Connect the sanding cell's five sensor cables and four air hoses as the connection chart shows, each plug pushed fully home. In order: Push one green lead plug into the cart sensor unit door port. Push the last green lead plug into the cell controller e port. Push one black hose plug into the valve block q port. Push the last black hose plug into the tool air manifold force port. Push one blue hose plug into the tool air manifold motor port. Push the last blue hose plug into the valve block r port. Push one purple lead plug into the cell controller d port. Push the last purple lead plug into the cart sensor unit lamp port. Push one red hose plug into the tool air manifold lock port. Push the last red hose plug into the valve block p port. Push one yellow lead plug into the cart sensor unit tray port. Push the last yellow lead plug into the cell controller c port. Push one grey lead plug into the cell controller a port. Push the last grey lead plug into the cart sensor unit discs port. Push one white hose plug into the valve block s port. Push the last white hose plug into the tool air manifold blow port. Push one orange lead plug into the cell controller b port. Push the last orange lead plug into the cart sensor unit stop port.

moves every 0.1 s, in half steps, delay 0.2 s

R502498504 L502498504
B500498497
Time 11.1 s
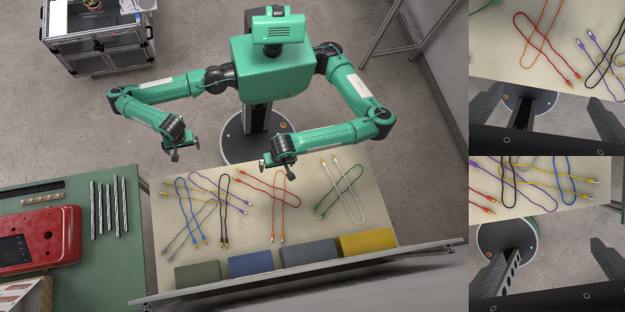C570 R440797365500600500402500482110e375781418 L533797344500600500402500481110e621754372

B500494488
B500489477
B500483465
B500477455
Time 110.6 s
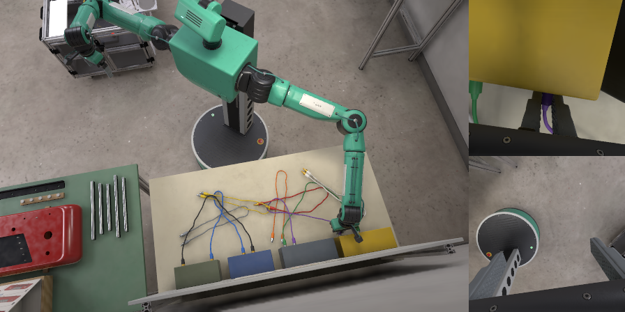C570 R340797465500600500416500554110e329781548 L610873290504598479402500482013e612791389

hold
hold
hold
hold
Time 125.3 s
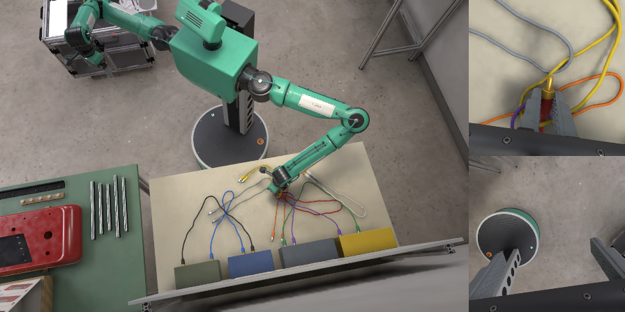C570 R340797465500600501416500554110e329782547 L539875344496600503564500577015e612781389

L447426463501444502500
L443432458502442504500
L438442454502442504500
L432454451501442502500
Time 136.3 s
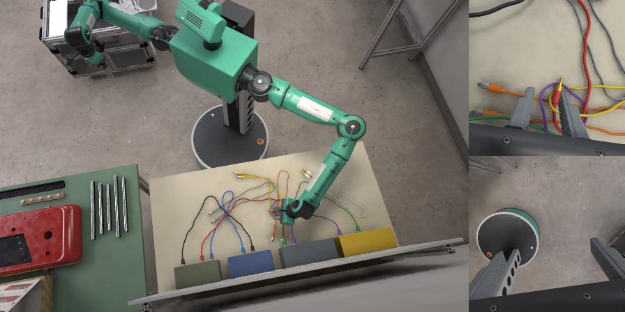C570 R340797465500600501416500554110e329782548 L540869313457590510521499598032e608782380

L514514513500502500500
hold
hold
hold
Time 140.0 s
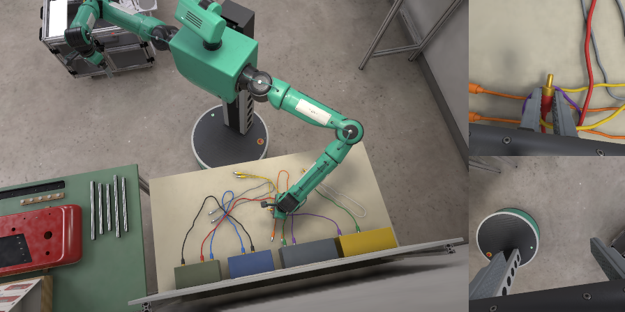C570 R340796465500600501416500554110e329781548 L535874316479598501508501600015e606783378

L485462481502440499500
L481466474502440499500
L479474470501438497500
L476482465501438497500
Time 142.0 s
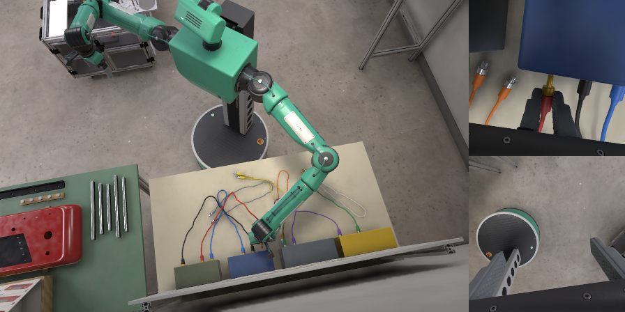C570 R340796465500600501416500554110e329781548 L520873279502599488401500483015e580791350

hold
hold
hold
hold
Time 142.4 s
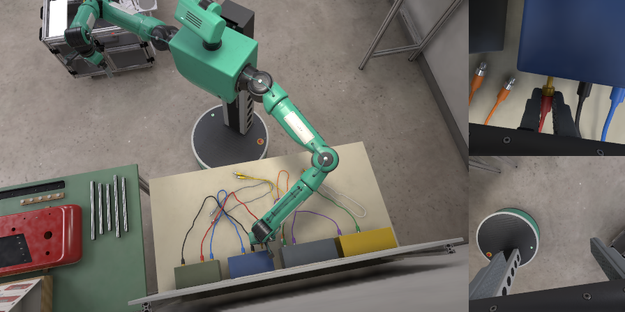C570 R340797465500600501416500554110e329781548 L520873279502599488401500483015e580791350

hold
L503496496497500499500
L504494491
L502496492496500500500
L502498495
L502498495
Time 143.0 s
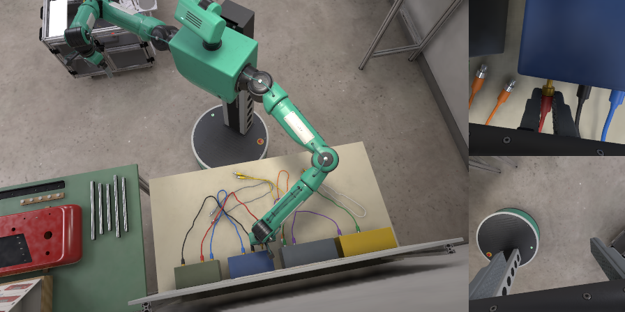C570 R340796465500600501416500554110e329781548 L520872278503599486401500483015e580791350

L501498493
L502498492
L504498491
L504498491
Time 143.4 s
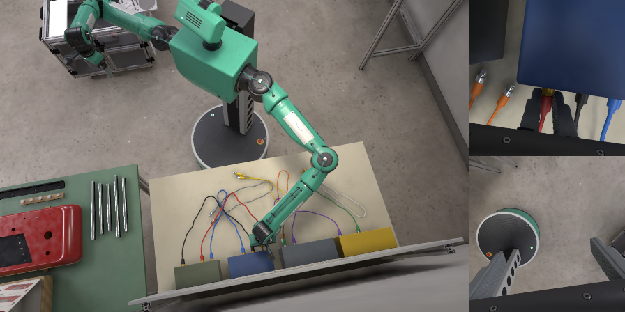C570 R340796465500600501416500554110e329781548 L520873276502599485401500483015e579791349

L503496489
L504496486
L505498484
L504498486
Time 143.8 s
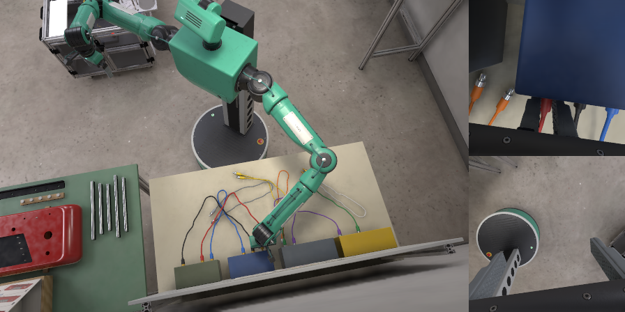C570 R340797465500600501416500554110e329781548 L521873274502599486401500483015e578792349

L505498484e488496491
Re498504496 L505498479
L505498477
L506498481
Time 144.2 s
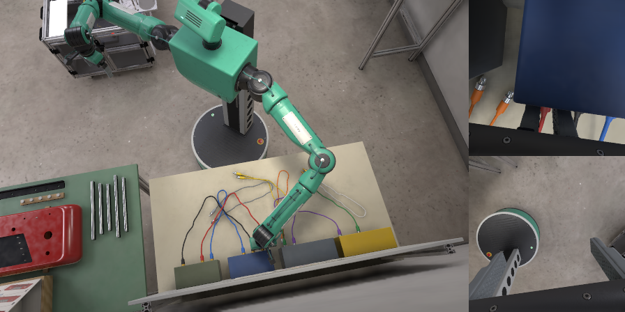C570 R340796465500600500416500554110e329780548 L521873273502599487401500483015e577791347

hold
hold
hold
hold
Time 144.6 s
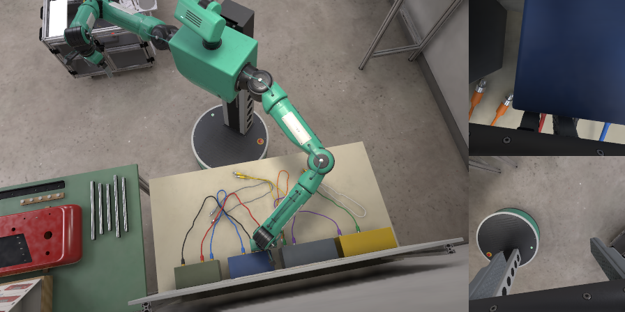C570 R340797465500600500416500554110e329781548 L521873272503599487401500483015e576792347

L502498492
L502496499496500500511
L500496500
hold
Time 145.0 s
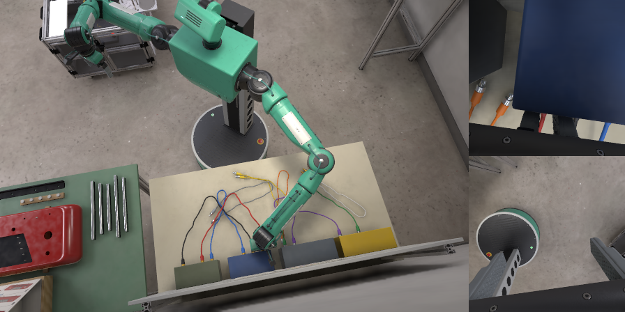C570 R340797465500600501416500554110e329781548 L521873272503599487401500483019e577791347

hold
L501494506
L499486507
L498476513
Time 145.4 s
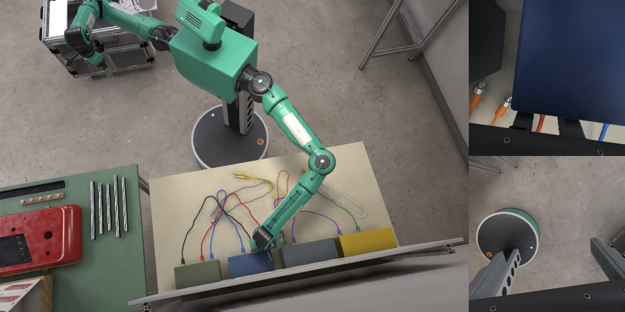C570 R340796465500600501416500554110e329781548 L521872272503599486401500483026e577791348

L495460532500502500500
L491448555497510499504
L489458575493530499500
L485474588491550500505
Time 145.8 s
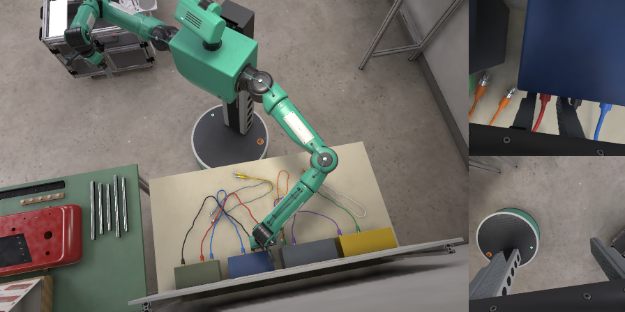C570 R340797464500600501416500554110e329781548 L520866277502599485401500485026e583789352

L484486591491560500500
L485492593491562500504
L483498594492562502500
L485498593491560505504
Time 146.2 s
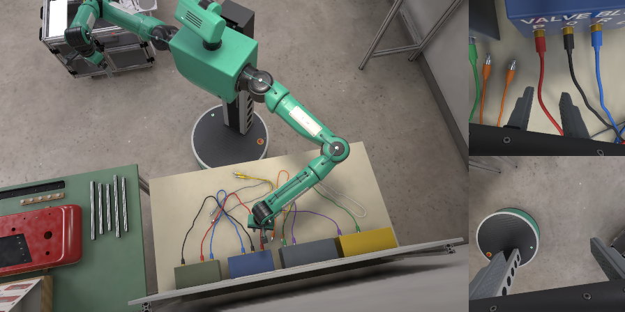C570 R340796465500600501416500554110e329781548 L517861296495598479403500523038e594786362

L485498593492560507500
L487500592494562506504
L487500592495562507500
L485500593493560508504
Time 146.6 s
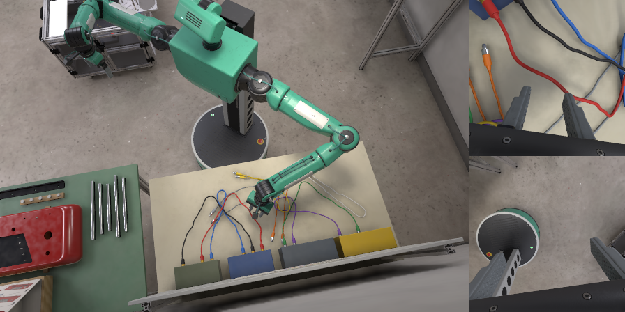C570 R340797465500600501416500554110e329781548 L513860316481596478423500564046e603784373

L485502593494560510500e528492542
L485508593496562509504e521498534
L482518588499560510500
L481528586499560510500
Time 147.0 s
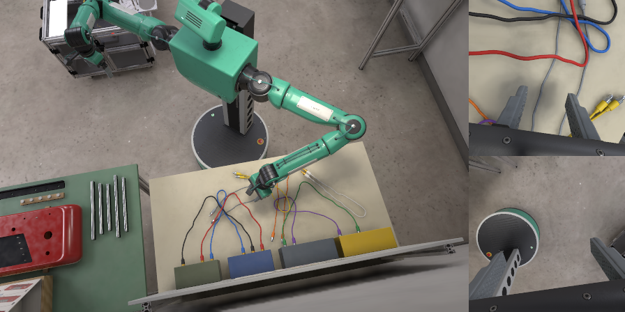C570 R340797465500600501416500554110e329782548 L510861337467593486461500592054e609782383

L480540580500556509500
L480546571500548509500
L485540552500530504500
L491526533501512502503
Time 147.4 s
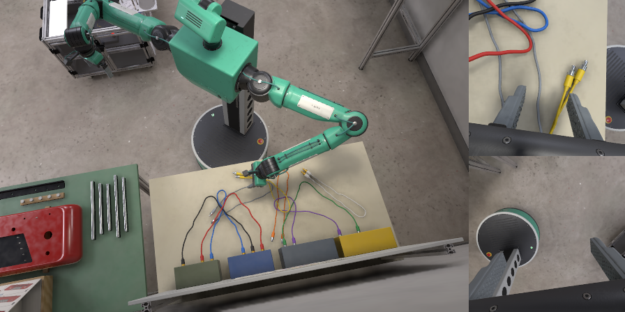C570 R340797465500600501416500554110e329781548 L505868355457590502504500600054e609781382

L495512516
hold
hold
hold
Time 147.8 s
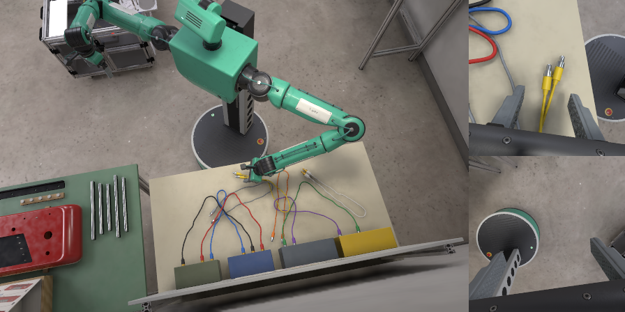C570 R340797465500600501416500554110e329781548 L504874361456590506513499599057e607782380

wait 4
L503500501
hold
hold
hold
L496502500507500496489
L492508498518500490474
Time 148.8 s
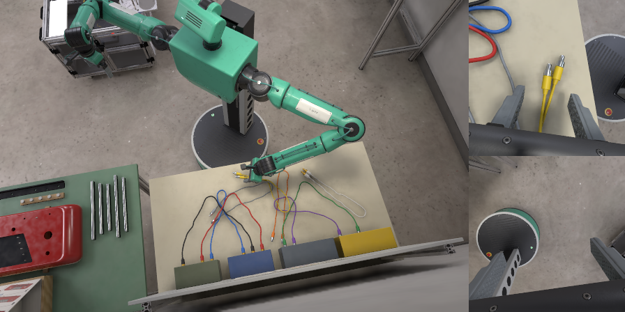C570 R340797465500600501416500554110e329781548 L504874361456590506513499599057e607782380

L489512497523500487500
L488512495526500486488
L488512495529500486500
L487514498529500486500
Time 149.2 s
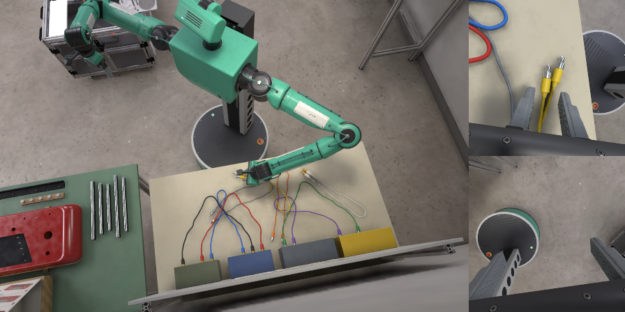C570 R340797465500600501416500554110e329781548 L501876360464591521512482598019e602786371

L487516501527502487500
L488518502525504488500
L489524509514502492500e464510463
L489530513e476508477
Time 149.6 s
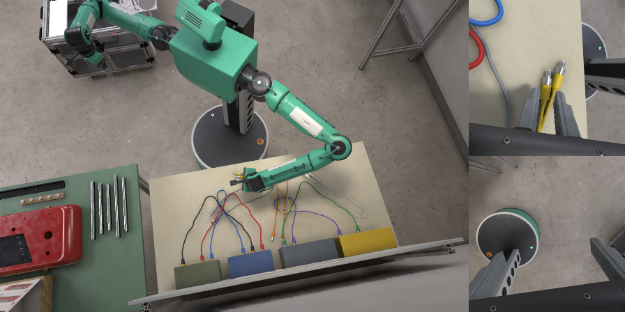C570 R340797465500600501416500554110e329781548 L498880359474587541511461591019e593791361

L492520511500500500500
L498510508
hold
hold
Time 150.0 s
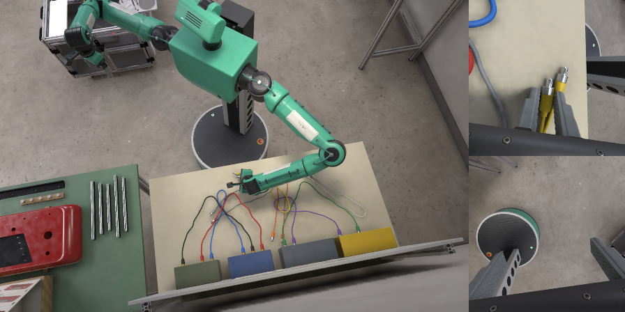C570 R340796465500600501416500554110e329781548 L497884361475587542510459591019e589792358

L501504502500500500493
hold
L500502504
hold
